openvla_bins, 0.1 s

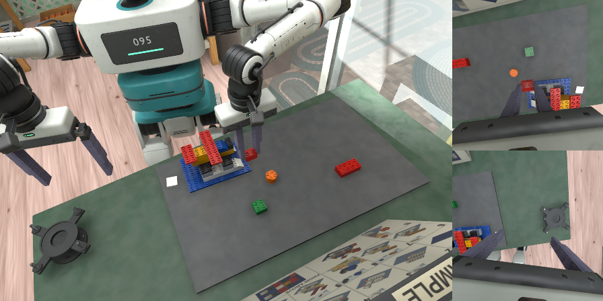R -326 50 627, 10 63 77, -99 16 0, 128. L 59 1 738, 11 63 77, -92 36 -16, 31. Base. Camera 718, -10 -63 -77

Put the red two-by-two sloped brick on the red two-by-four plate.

128 128 128 128 128 128 255 114 127 131 131 150 155 0 128 128 128
